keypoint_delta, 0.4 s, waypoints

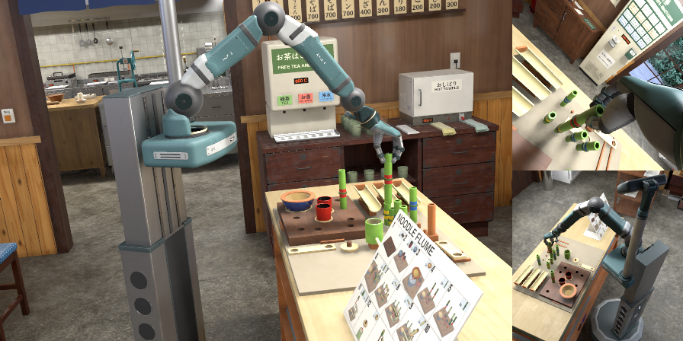R 389 474 1709, 1 100 0, 99 -1 14, 16, tips 16 31 124, 24 62 125, 7 61 126. Base. Camera 736, -2 27 96, 100 8 0

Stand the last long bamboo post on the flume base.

R414509544514500500483500500t500510497i499495499m500494498
